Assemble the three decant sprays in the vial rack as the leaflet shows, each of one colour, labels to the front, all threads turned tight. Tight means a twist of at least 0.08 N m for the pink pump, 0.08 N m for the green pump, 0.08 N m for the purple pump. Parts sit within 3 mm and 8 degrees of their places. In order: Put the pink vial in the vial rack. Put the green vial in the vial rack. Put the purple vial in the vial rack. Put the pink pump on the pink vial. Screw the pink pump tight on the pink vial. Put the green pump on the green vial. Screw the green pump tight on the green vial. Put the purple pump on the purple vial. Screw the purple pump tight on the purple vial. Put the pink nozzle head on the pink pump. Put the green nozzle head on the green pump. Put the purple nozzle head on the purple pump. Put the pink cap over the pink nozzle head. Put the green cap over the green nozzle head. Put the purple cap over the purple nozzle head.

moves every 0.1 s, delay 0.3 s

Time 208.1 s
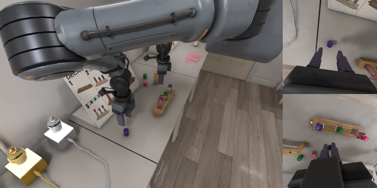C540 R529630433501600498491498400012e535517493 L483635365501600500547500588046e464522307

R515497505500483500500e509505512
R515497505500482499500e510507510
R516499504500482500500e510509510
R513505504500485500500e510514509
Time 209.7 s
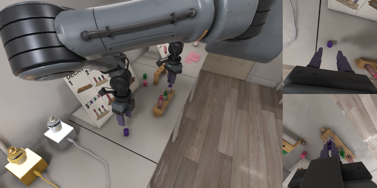C540 R544634438501600499548498412012e546528503 L483635366501600500547500588046e464522307

hold
hold
R500500500500499500490
hold
R500501500
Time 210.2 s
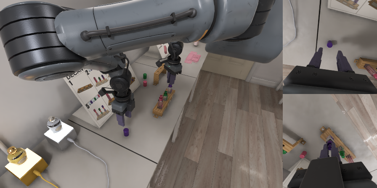C540 R543634437501600499548498412012e545528502 L483635365501600500547500588046e464522307

R500502499
R500503499
hold
R500502500
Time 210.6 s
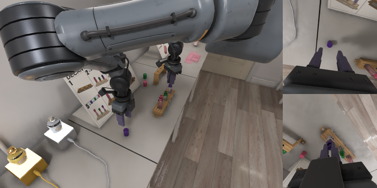C540 R543634437501600499549498413012e545528502 L483635366501600500547500588046e464522307

R500502500
R500502500
R500502500
R500503500
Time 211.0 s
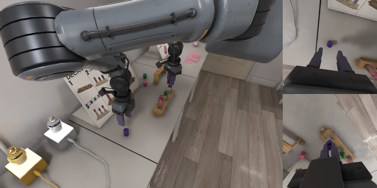C540 R543635437501600499549498413012e545529502 L483635366501600500547500588046e464522307

R500504500
hold
R500505499
hold
hold
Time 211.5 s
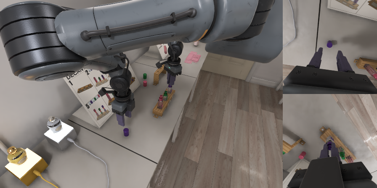C540 R544636437502600499549498413012e545529502 L483635366501600500547500588046e464522307

R500506499
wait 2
R500505499
R500504499
R500502500
R500501500
R500499500
R500498499
R500497499
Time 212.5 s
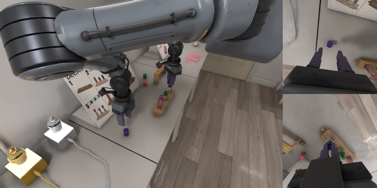C540 R544636437501600499549498413012e545529502 L483635366501600500547500588046e464523307

hold
hold
hold
hold
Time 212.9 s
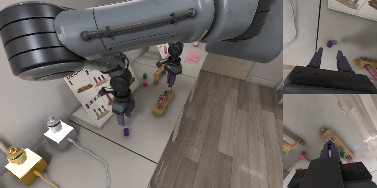C540 R544635437501600499549498413012e545529502 L483635365501600500547500588046e464522307

hold
R500501500
R500502500
R500502500
R500502500
R500501500
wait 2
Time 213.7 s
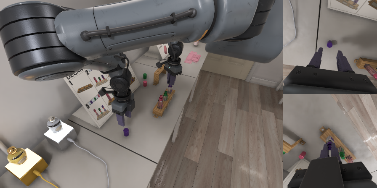C540 R544636437501600499549498413012e545529502 L483635365501600500547500588046e464522307

R500500500500500500530
hold
hold
hold
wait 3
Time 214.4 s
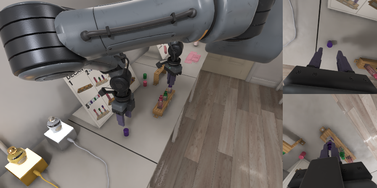C540 R544636437501600499549498413016e545529502 L483635365501600500547500588046e464522307

hold
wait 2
R500495500
R499489501
R496482504
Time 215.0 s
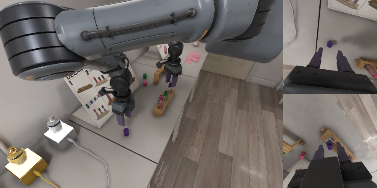C540 R544636437501600499549498413042e545529502 L483635365501600500547500588046e464522307

R491480507500499500500
R481487514500498500500
R472498520500497500500
R469504523500496500500e508491508
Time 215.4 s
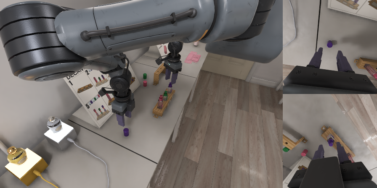C540 R542630438501600499549498413042e545526503 L483635365501600500547500588046e464522307

R468505524500496500500e505492504
R467505523500496500500e503494503
R468505522500496500500e501496501
R468504522500497500500
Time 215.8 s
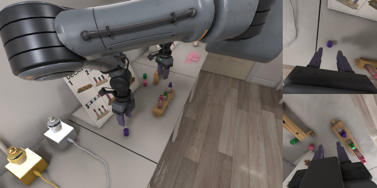C540 R530629447501600499553498415042e549520507 L483635365501600500547500588046e464522307

R469506522500497500500
R472512520500496501500
R477520517500497500500
R485529511
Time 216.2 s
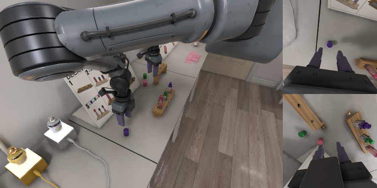C540 R516631457502600499558498418042e549518507 L483635365501600500547500588046e464523307

R491536505e499531494
R498536502500500501500e502533495
R500532501
R500523501
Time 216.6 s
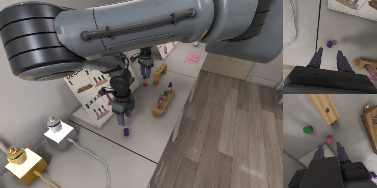C540 R507641464502600499561498420042e547523505 L483635366501600500547500588046e464523307

R501514500
R501507500
R500502500
R500500500
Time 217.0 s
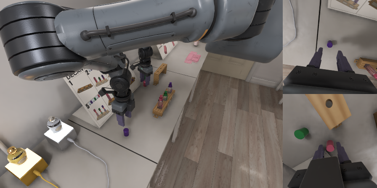C540 R507654464502600499561498420042e547534503 L483635365501600500547500588046e464522307

hold
R500500500500500500493
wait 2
R500500500500500500493
R500500500500500500493
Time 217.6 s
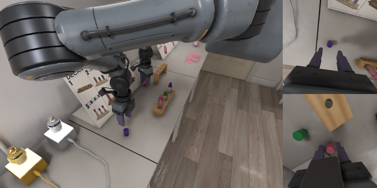C540 R507655464501600499560498420042e547535502 L483635365501600500547500588046e464522307

R500500500500500500493
R500500500500500500493
R500500500500500500493
hold
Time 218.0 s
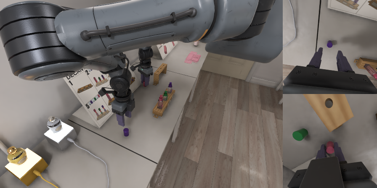C540 R507655464501600499560498420028e547535502 L483635365501600500547500588046e464522307

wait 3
R501493499
R501486499
R500476500
R501468500
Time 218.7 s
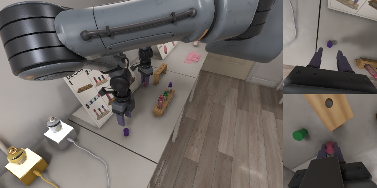C540 R507655464501600499560498420024e547535502 L483635365501600500547500588046e464522307

R502462498
R503460494
R506467480500502499500
R509477467500504499500
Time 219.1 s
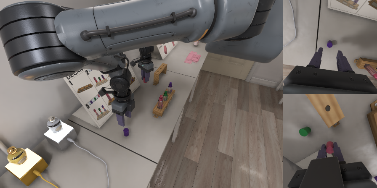C540 R507645464501600499561498420024e549529505 L483635365501600500547500588046e464522307

R511486460500504500500e484494487
R513489459500504500500e482497484
R513489459500504500500
R512489459500505500500
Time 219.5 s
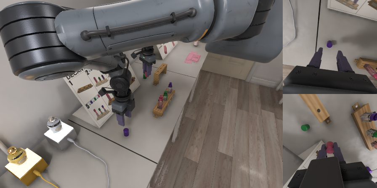C540 R510630456501600499558498419024e548522506 L483635366501600500547500588046e464522307

R512490459500505499500
R513491459500504500500
R514490458500504500500
R515488457500505500500e477494467
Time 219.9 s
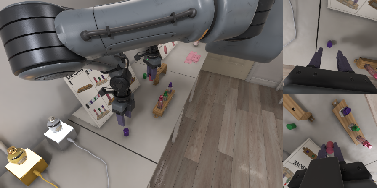C540 R516625438501600499552499415024e540522498 L483635366501600500547500588046e464522307

R515489458500504499500e476487462
R513492461500504499500e480493463
R510503469500504500500
R507514478
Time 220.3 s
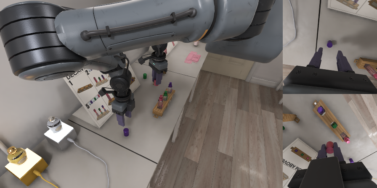C540 R522621419501600499546499411024e530522485 L483635365501600500547500588046e464522307

R504518488499501500500
R501515496
R499508500
hold
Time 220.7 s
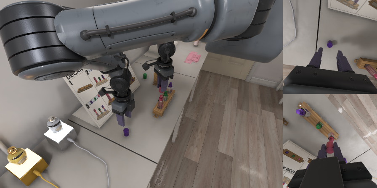C540 R526622405501600499542499409024e524523472 L483635365501600499547500588046e464522307

hold
hold
R500501501
R500502502
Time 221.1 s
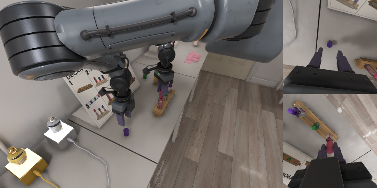C540 R526626404501600498541498409024e524526471 L483635365501600500547500588046e464522307

R500504502
R499505501
R499505500
R500505500
R500505500
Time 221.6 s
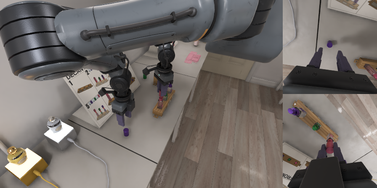C540 R526627405501600498541498409024e524527472 L483635366501600500547500588046e464522307

R500503500
hold
hold
R500500500501500500490
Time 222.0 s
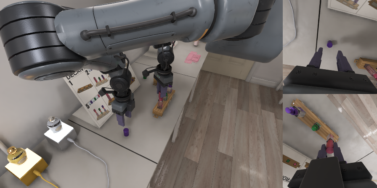C540 R526629405501600498541498409024e524528471 L483635365501600500547500588046e464522307

R500501500
R500502500500500500500
R501502500
R500502500
R500502500
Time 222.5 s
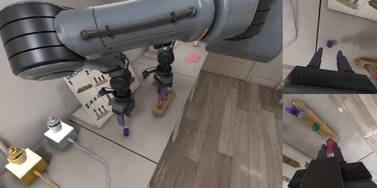C540 R526629405501600499541499409024e524528471 L483635365501600500547500588046e464522307

R500502500
R500502500
R500502500
R500502500
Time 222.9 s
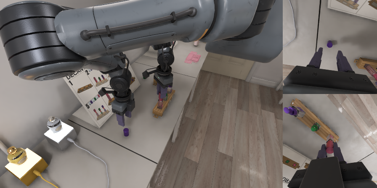C540 R526630405501600499541498409024e524529471 L483635365501600500547500588046e464522307

hold
hold
hold
R500501501
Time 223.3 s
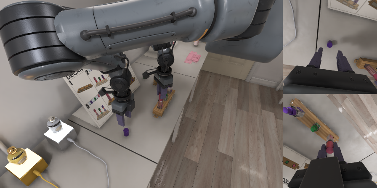C540 R526631405501600499541498409024e524529471 L483635365501600500547500588046e464522307

hold
R500502500
R499502500
R500502500
R500503500
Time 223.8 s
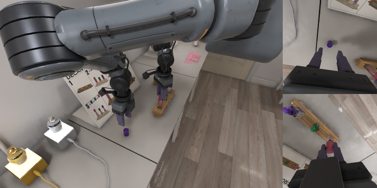C540 R526632405501600499541498409024e524530471 L483635365501600500547500588046e464522307

R500503499
R501502499
R501503500
hold
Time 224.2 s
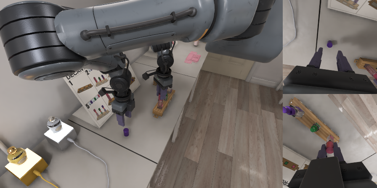C540 R526633405501600499541498409024e524530471 L483635365501600500547500588046e464522307

R500504500
R500506500
hold
hold
hold
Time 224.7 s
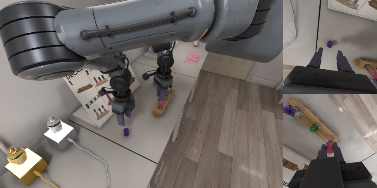C540 R526633404501600499541498409024e524531470 L483635366501600500547500588046e464522307

R500506501
hold
R501507501
R501508501
hold
R501508501
R501508501
hold
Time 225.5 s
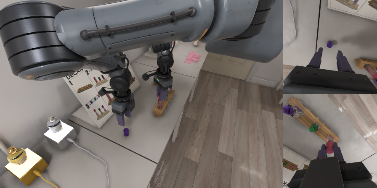C540 R526634404501600498541498409024e524531470 L483635366501600500547500588046e464522307

hold
R501506501
R501505501
R501503501
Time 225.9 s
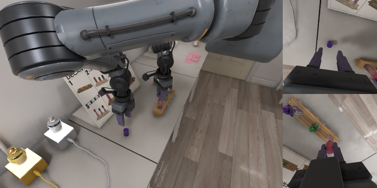C540 R526634404501600498541498409024e524531470 L483635366501600500547500588046e464522307

R501501500
R501499500
R501498501
R500497500
R500497500
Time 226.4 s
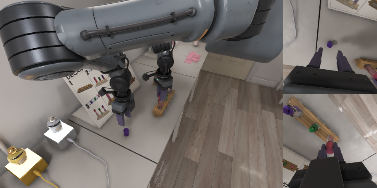C540 R526634404501600498541498409024e524531470 L483635365501600500547500588046e464522307

hold
hold
hold
hold
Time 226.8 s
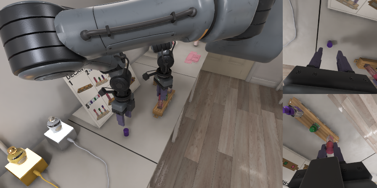C540 R526633404501600499541498409024e524531470 L483635365501600500547500588046e464522307

R500501500
R501502500
R501502500
R501502501
hold
R500501500
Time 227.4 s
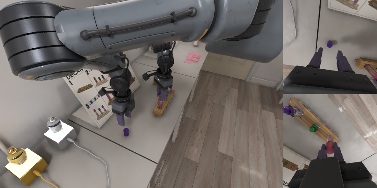C540 R526633404501600499541498409024e524531470 L483635365501600500547500588046e464522307

hold
hold
hold
R501500500500500500518
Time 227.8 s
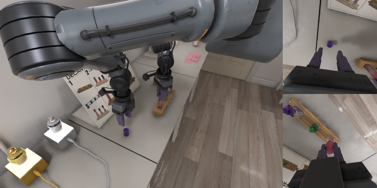C540 R526634404501600499541498409024e524531470 L483635365501600500547500588046e464522307

hold
hold
hold
hold
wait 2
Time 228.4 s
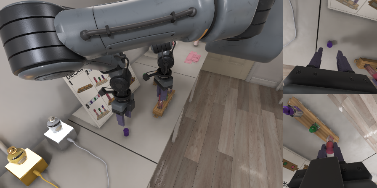C540 R526634404501600499541498409025e524531470 L483635365501600500547500588046e464522307

hold
R499494501
R499487501
R500479501
R500475504500501500500
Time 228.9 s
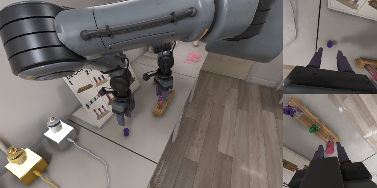C540 R526634404501600499541498409042e524531470 L483635365501600500547500588046e464522307

R496477517500503500500
R493484532500505499500
R491494541500507500500
R491502544500507500500e520490536
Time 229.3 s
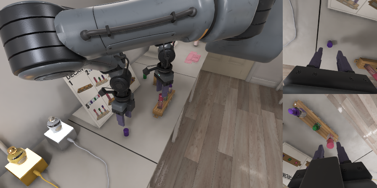C540 R526625405501600498541498409042e524526472 L483635365501600500547500588046e464522307

R491505543500507500500e521492533
R490505542500507500500e523495533
R491505543500508500500
R492504544500508500500
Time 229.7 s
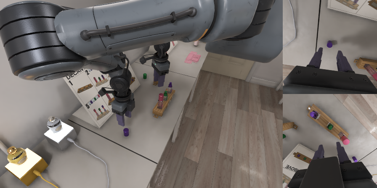C540 R523622422501600498532498405042e531520487 L483635365501600500547500588046e464522307

R491504543500507500500
R490505542500507500500
R490505542500507500500
R490505543501508500500
